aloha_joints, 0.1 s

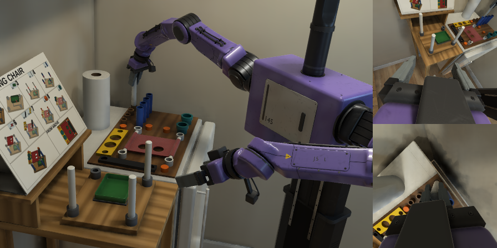R joints 149 64 -75 53 42 -52 -12, 140 -888 997, 9 -30 -95, -95 -30 0, 20. L joints 118 57 60 120 -39 -33 -31, 474 45 1140, 20 -79 -58, -97 -24 0, 94. Torso joints 834. Base. Camera 1059 785 1735, -53 -72 -44, -82 56 7
[2.067, 0.993, 1.056, 2.097, -0.678, -0.574, -0.539, 1.00, 2.606, 1.118, -1.311, 0.932, 0.729, -0.905, -0.206, 0.21, 0.834, 0.000, 0.000, 0.000]

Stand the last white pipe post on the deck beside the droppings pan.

[2.066, 0.994, 1.056, 2.096, -0.677, -0.575, -0.541, 1.00, 2.650, 1.072, -1.366, 0.952, 0.755, -0.950, -0.199, 0.00, 0.835, 0.000, 0.000, 0.000]
